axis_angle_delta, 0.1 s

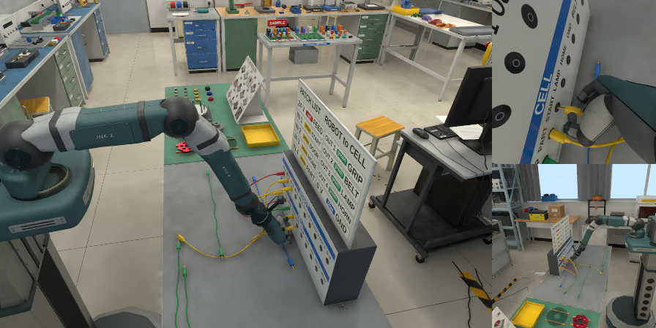R 736 -22 54, 75 47 -47, -2 -69 -72, 1, tips 18 35 106, 19 57 108, 7 45 63. Base. Camera 354 -718 889, 24 78 -58, 96 -29 1

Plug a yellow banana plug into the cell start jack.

position: 0.0 0.0 0.5; rotation: 0.05 1.00 0.01 7.5; gripper: 0.0; thumb: 0.1 1.4 -0.8; index: 0.2 -1.5 -1.0; middle: 0.0 0.0 0.0
base: 0.0 0.0 0.0
